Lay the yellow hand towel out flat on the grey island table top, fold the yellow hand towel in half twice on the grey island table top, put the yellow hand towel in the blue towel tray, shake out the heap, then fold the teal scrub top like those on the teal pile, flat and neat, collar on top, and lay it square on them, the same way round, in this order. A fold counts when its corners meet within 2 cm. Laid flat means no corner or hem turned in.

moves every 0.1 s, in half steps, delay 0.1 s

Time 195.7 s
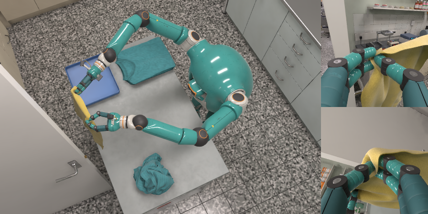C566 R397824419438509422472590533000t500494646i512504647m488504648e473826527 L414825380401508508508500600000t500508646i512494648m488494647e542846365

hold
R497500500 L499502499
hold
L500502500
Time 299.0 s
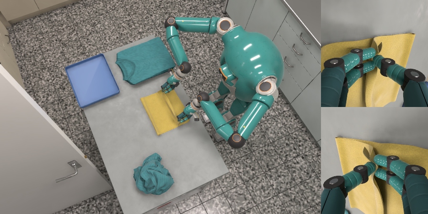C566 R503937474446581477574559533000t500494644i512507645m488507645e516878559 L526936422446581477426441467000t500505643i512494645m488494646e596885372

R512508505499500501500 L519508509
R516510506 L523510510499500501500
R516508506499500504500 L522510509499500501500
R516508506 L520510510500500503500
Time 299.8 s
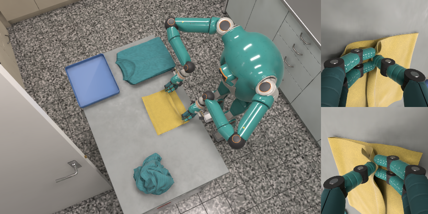C566 R509940476444579476572561532000t500494644i512507645m488507645e517881560 L534940426444579475428438469000t500505643i512494645m488494646e597890372

hold
L500500500
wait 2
R500498500t500508497i500493498m500494498 Lt500493497i500506498m500507497
Rt500499500i500501500m500501500 Lt500502500i500499500m500499499
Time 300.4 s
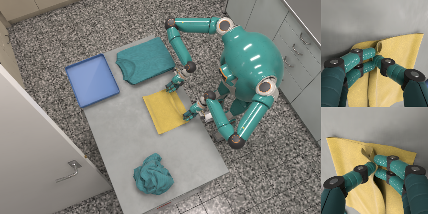C566 R509941476443578475572562531000t500494644i512507645m488507645e517881560 L535940426444579475428438468000t500505643i512494645m488494646e597890372

R501496499t500493501i500505501m500505501 L501498499t500507502i500495501m500494501
R503496500t500491502i500506501m500506501 Lt500509502i500493501m500493501
R503496500t500491502i500507501m500507501 L500498500t500509502i500492501m500492501
Rm500505501 L500498500
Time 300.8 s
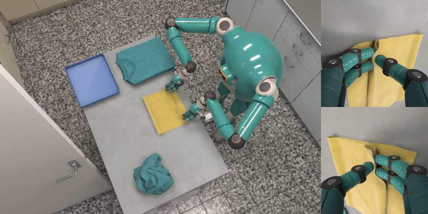C566 R510940476443578475572562531007t500487645i512512646m488512646e517881560 L535940426444579475428438468007t500512645i512489646m488489646e597890372

R500496500t500496500i500504500m500505500 Lt500505500i500496500m500495500
Rt500497500i500504500m500504500 L503498500t500504500i500496500m500496500
R509496502503500497500t500497500 L509496502503500497500
R516496506504500493500t500497500i500503500m500503500 L513496506504500493500t500502500i500497500m500498500
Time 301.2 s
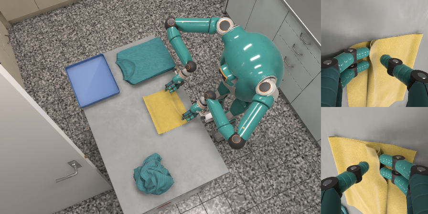C566 R510939477443579475572562531018t500482646i512517647m488517647e517880560 L535940426444579475428439468018t500519646i512483646m488483646e597889372

R520496507504500490500 L515496508502500491500
R519498509504500490500t500498500i500502500m500502500 L516496509502500491500t500502500i500498500m500498500
R517496508505500491500 L517496508504500490500
R519494506505500491500t500498500i500502500m500502500 L516496506505500491500t500502500i500498500m500498500
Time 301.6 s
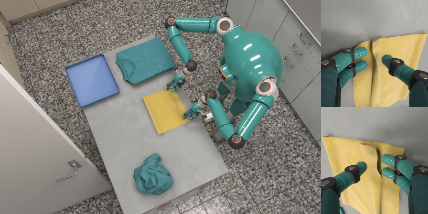C566 R514939478449583478576556533023t500479646i512519647m488519647e517879560 L539939428449583477424444467023t500520646i512481646m488481646e597889372

R520494507504500490500 L516498506504500493500
R517496508502500491500 L516498506502500491500
R512498505 L509498505m500499500e497490500
R504500501501500499500 L503500503501500499500
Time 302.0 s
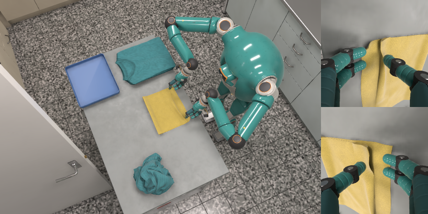C566 R518937480454586480579550535026t500478646i512521647m488521647e517878560 L542938429454586479421450466025t500522646i512479646m488480647e597887372

L500500500
hold
hold
hold
